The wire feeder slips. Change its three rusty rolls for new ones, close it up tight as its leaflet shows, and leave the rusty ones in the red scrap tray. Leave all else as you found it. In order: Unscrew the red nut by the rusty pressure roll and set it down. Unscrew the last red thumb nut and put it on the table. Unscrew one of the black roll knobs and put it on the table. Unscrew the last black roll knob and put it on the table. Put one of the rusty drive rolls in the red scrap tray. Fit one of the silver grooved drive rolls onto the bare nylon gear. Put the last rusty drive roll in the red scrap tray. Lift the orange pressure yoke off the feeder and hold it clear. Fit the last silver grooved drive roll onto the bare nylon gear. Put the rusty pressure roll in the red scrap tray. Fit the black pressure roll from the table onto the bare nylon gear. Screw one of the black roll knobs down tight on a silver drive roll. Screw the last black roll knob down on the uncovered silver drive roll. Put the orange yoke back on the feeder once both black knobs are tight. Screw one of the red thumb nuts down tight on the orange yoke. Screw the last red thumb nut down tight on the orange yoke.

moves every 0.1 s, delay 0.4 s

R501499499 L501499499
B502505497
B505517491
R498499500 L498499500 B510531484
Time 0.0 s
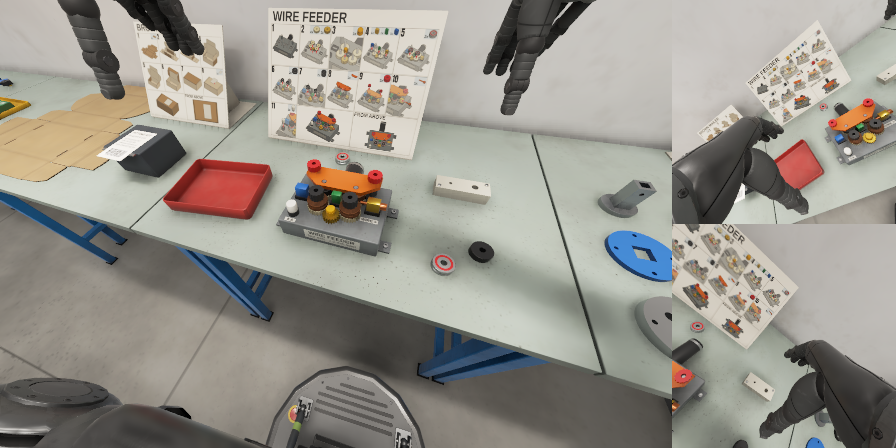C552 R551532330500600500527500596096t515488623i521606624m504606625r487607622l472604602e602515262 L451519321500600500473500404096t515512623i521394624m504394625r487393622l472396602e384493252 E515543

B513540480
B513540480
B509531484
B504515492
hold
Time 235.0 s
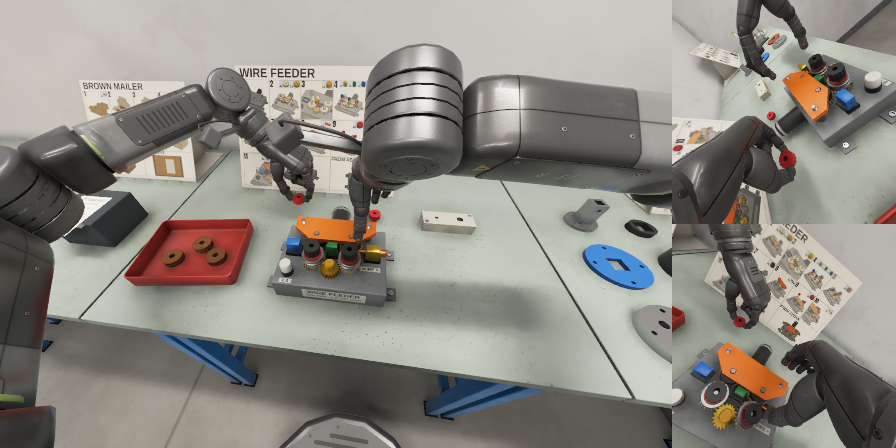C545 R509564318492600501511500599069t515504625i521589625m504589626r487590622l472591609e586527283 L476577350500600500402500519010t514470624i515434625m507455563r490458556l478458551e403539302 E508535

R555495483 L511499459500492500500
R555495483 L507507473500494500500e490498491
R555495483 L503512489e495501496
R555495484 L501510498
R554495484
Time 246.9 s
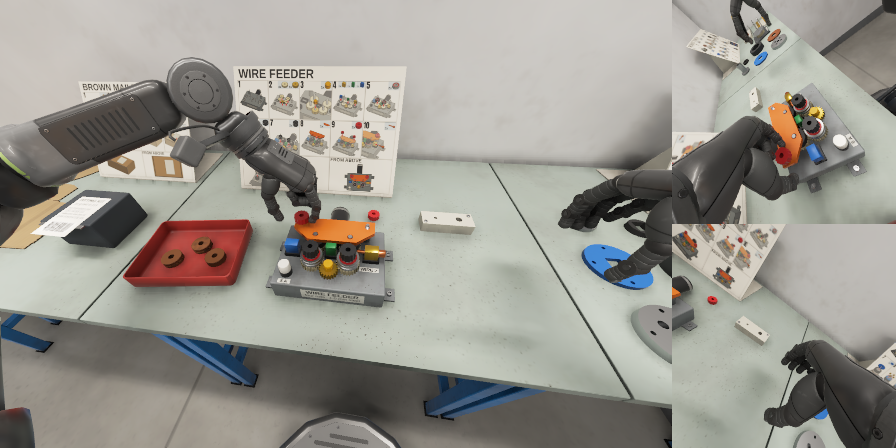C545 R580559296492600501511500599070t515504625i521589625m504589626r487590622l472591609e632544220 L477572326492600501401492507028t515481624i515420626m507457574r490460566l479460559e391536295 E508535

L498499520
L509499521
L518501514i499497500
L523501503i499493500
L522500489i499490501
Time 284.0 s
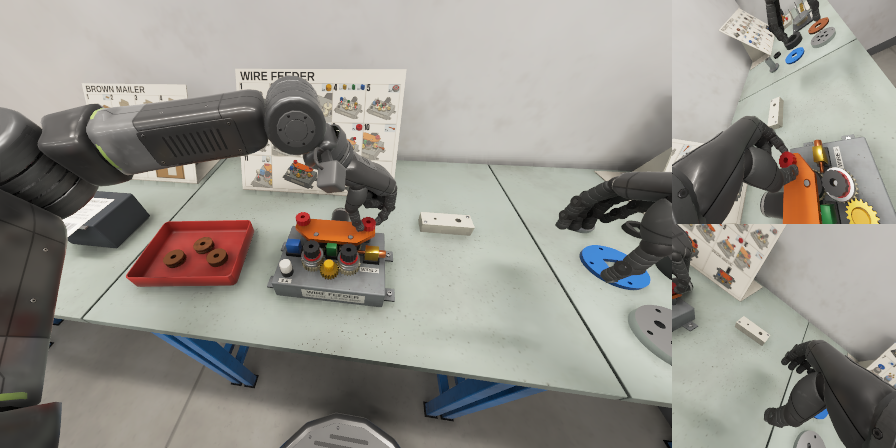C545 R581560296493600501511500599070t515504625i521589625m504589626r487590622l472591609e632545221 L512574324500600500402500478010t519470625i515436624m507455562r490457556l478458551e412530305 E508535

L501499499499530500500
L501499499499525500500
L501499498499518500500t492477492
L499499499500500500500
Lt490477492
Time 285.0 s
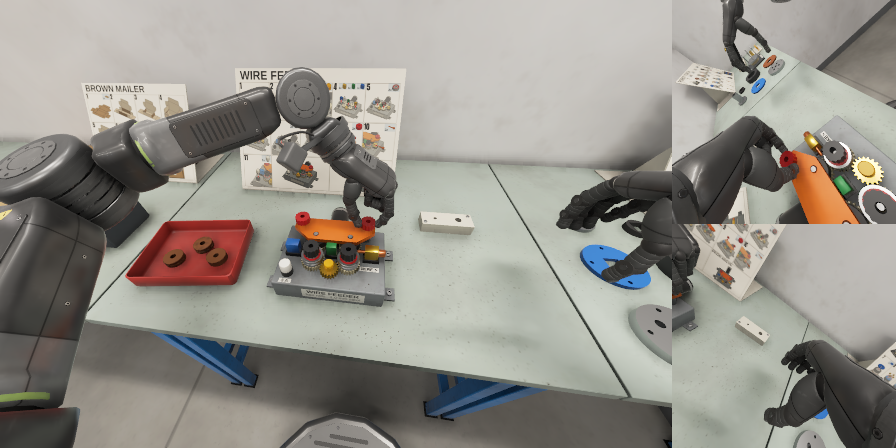C545 R580559296493600501511500599070t515504625i521589625m504589626r487590622l472591609e632545221 L512573325501600501403501525009t520469625i515435624m507455562r490457556l478458551e417539309 E508535

hold
hold
hold
L499499499500500500500t490478491
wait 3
Lt493486495i502514496
L500499499499501501500t499497499i501503499
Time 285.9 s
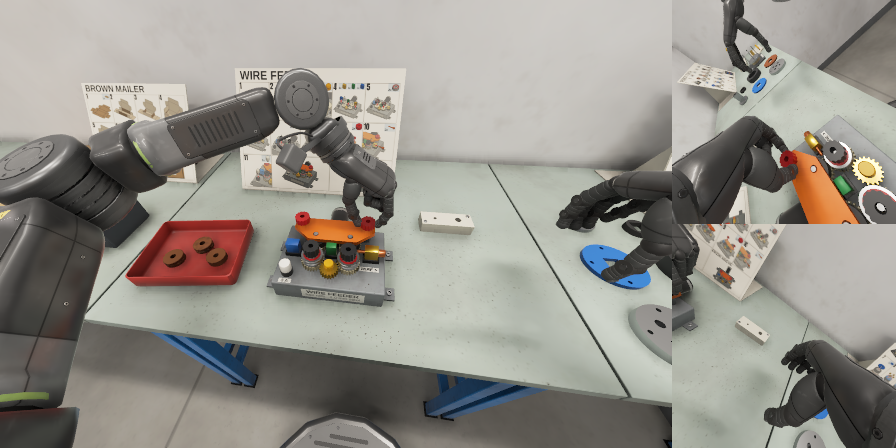C545 R580560296492600501511500599070t515504625i521589625m504589626r487590622l472591609e632545221 L511573325502600502403501524009t519469624i516435625m507455562r490457556l478458551e416539309 E508535

L501498498498501501500t500501500i500499500
Lt500501500i500499500
L500499498t499501500i500498500
Lt499501500i500497500
Lt499502499i500496500
Lt500502499i500499500
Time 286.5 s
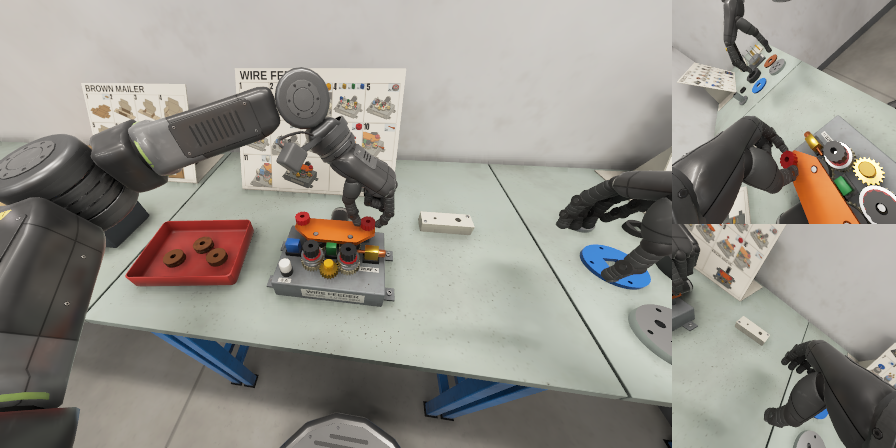C545 R580560296493600501511500599070t515504625i521589625m504589626r487590622l472591609e632545221 L512573324501600501403501525012t518472625i516434625m507455562r490457556l478458551e416539309 E508535

hold
Lt500501500m500500501
Lt499503500i500499500m500501505r500503503l500501501
Lt498503501i499498501m500502507r500502506l501502505
Lm500502508r500501505l500502504
Lt498501500m499500506r500500503l500500504
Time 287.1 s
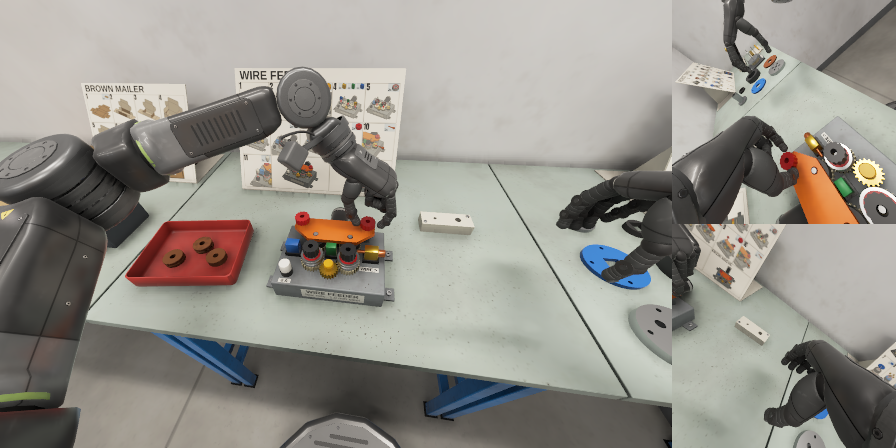C545 R580560296492600501511500599070t515504625i521589625m504589626r487590622l472591609e632545221 L512573324501600500403501525017t518475624i516431625m507455562r490457556l478458551e417539309 E508535

Lt499500500m499499504r500500502l500501504
Lm500500502r500500502l501501504
L498490499m500500502r500500502
L498478499r500500502
L491469498500499500500t500506500i500494500r500500502
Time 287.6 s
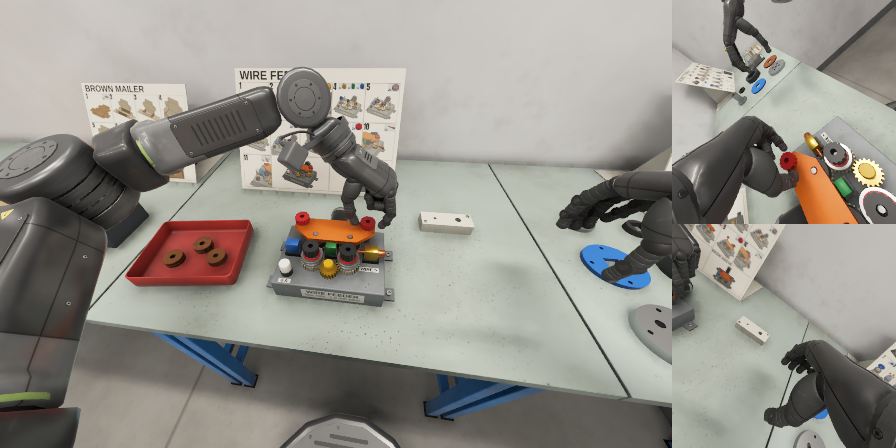C545 R580560296492600501511500599070t515504625i521589625m504589626r487590622l472591609e632545221 L512573324501600500403501525020t516478624i515429626m506457572r490459562l478460556e417539309 E508535

L481468497500497500500t500511500i500488500r500500502
L466473496500494500500t500516500i500484500e474487487
L454483494500491500500t500513500i500487500e460491480
L445489493500490500500
L443492493500490500500
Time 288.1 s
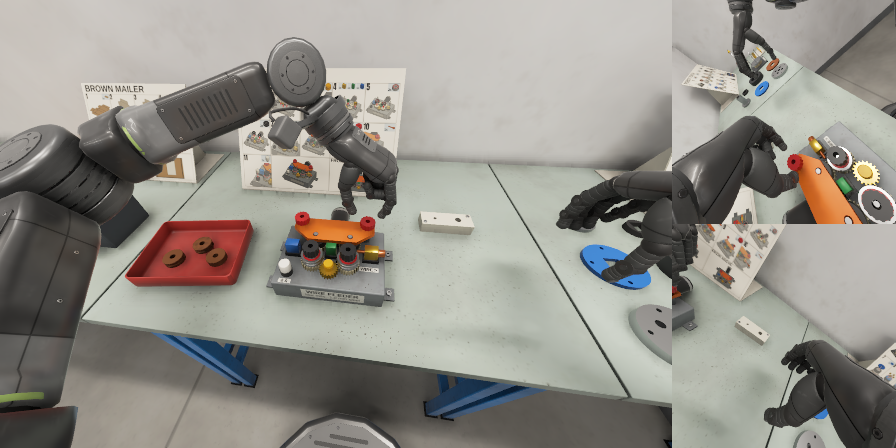C545 R580560296492600501511500599070t515504625i521589625m504589626r487590622l472591609e632545221 L510565324501600500403501524024t515480624i515426626m506457574r490460565l479461559e416536308 E508535

L443492493499489501500
L444491493499489501500
L444491493500490501500e462503466
L444492493500490500500
L445492492499490500500
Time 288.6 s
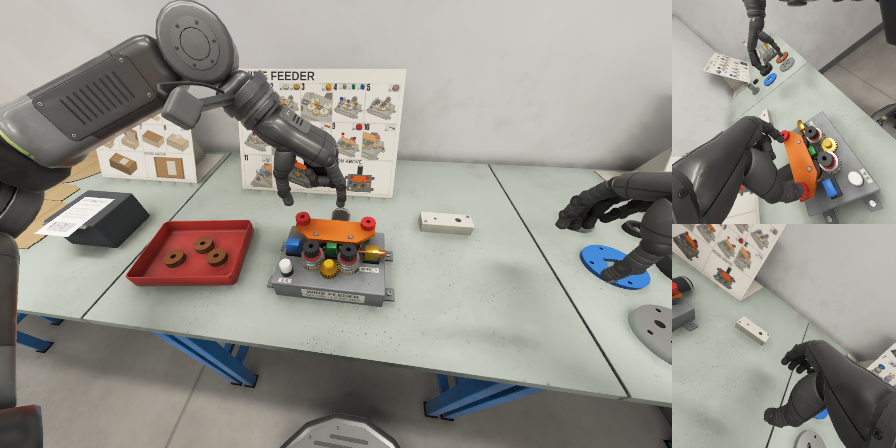C545 R580560296492600501511500599070t515504625i521589625m504589626r487590622l472591609e632545221 L486558322501600501400501508047t515495625i515411626m506457574r490460566l479461559e397534299 E508535

L445492493499490501500
L453493494500491501500
L465495495500493501500
L480496497
L492498499
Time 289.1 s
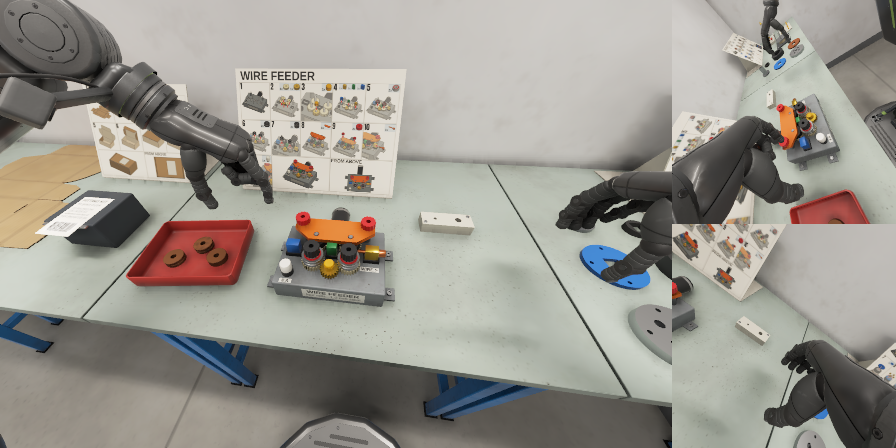C545 R581560297492600501511500599070t515504625i521589625m504589626r487590622l472591609e632545221 L458554320501600500401501490047t515496624i515411626m506457574r490460566l479461559e377538282 E508535

L499499500500500500500
hold
L500499499
hold
hold
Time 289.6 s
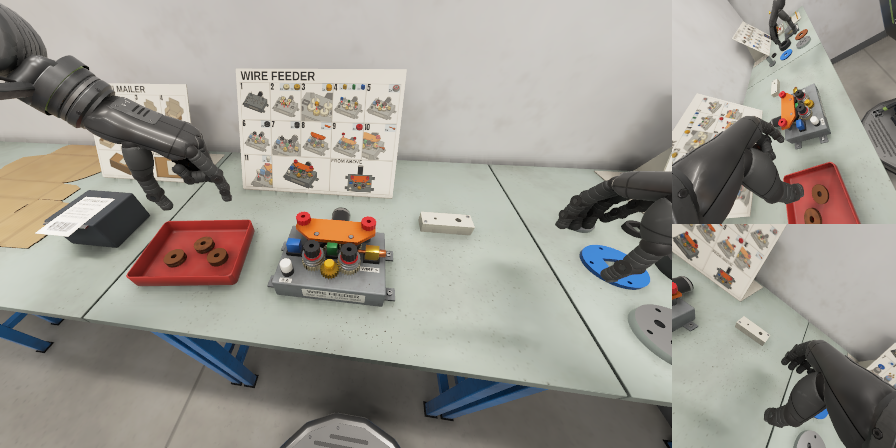C545 R581560297493600501511500599070t515504625i521589625m504589626r487590622l472591609e632545221 L445552318500600500402500482047t515496624i515411626m506457574r490460566l479461559e370541272 E508535

hold
hold
hold
hold
hold
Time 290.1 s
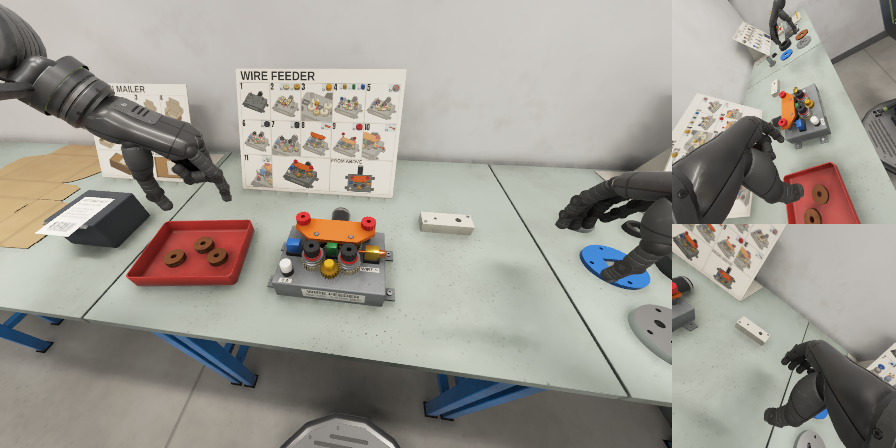C545 R581560297493600501511500599070t515504625i521589625m504589626r487590622l472591609e632545221 L445552318500600500402500481047t515496624i515411626m506457574r490460566l479461559e370541272 E508535

hold
hold
hold
hold
hold
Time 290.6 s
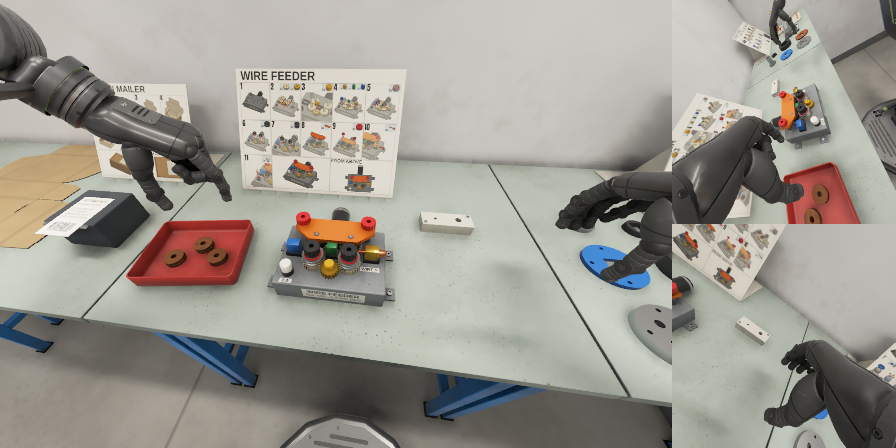C545 R581560297493600501511500599070t515504625i521589625m504589626r487590622l472591609e632545221 L445552318500600500402500481047t515496624i515411626m506457574r490460566l479461559e370541272 E508535

done
